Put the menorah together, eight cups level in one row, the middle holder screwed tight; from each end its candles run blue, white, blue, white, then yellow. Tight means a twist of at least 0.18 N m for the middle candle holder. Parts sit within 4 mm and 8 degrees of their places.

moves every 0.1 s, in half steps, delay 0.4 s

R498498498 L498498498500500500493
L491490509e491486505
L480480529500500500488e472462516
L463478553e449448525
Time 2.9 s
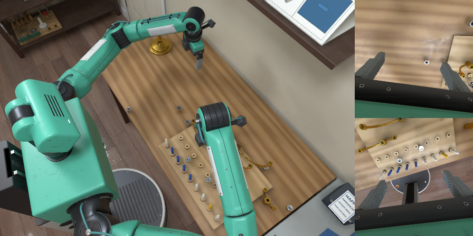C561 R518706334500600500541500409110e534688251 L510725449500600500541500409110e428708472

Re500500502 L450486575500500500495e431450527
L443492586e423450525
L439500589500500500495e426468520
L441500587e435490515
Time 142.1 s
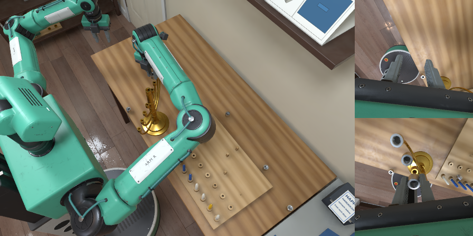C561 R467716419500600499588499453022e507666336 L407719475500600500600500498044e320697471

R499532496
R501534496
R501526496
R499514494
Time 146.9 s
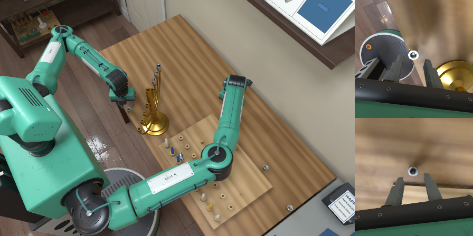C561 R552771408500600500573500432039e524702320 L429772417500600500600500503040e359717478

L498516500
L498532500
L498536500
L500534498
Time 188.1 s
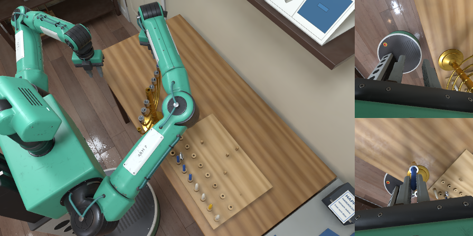C561 R472709438500600500597500477011e496668349 L406720425500600500600500503034e332688475

hold
hold
R499504496
R499508496500500500514
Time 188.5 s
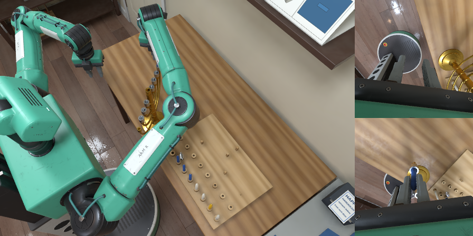C561 R472710438500600500597500477011e497669349 L406720425500600500600500503034e332688475

R499506496500500500513
hold
hold
R497492496
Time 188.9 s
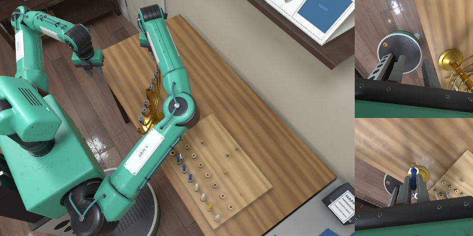C561 R472711438500600500597500477025e497669348 L406720425500600500600500503034e332688475

R498470498
R498448498
R497436494e478466503
R502436488500500500504
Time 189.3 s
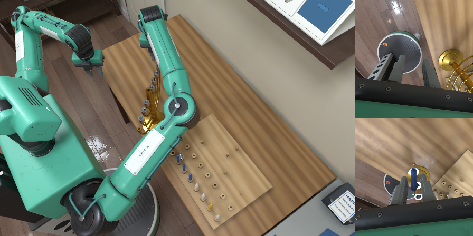C561 R472711438500600500597500477024e497669349 L406720425500600500600500503034e332688475

R522450465 L499498496
R538470440
R550486421
R553498412
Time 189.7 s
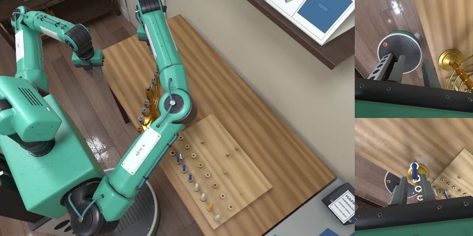C561 R472698437500600500597500477028e494662348 L406720425500600500600500503034e332689475

R548512407
R542526406
R528538405e556518420
R514548409
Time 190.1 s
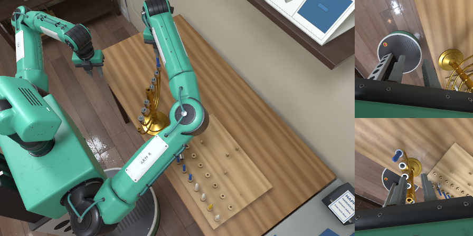C561 R482695422500600500597500477028e506661334 L406720425500600500600500503034e332689475

R500554411
R491562416
R481568422
R476572427
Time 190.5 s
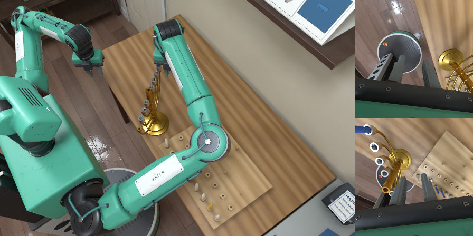C561 R488703402501600500597500477028e519665315 L406720425500600500600500503034e332688475

R475576431e520532455
R475580437
R478586442
R483590448
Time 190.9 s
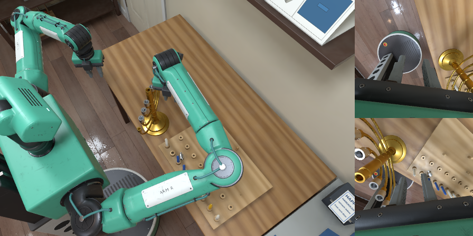C561 R485718385501600500597500477028e526673302 L406720425500600500600500503034e332689475

R488594459
R492594469e510546485
R493580481
R497558490
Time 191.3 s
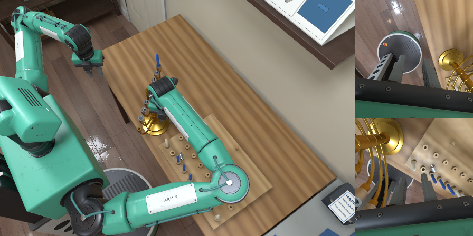C561 R480740372500600500597500477028e530682294 L406720425500600500600500503034e332689475

R497530496
hold
hold
R499518496
